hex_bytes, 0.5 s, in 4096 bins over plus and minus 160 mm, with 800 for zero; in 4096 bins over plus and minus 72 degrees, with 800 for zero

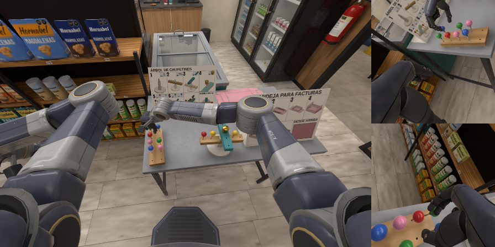R -179 574 406, 1 100 0, -81 1 59, 34, tips 15 22 124, 23 72 125, 6 71 125, -10 40 66, -21 39 59. L -437 498 225, 0 100 -1, -55 -1 -83, 96, tips 15 12 123, 21 -106 124, 4 -106 125, -13 -107 122, -28 -104 102. Base. Head 0 52. Camera 1520, 0 79 61, 100 0 0

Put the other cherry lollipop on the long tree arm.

85A8AC88D7FB7FE7DCA46800800800800800800800800800800800800800800800800800800800800800000800800800800800800800800800800800800800800800800800800800800
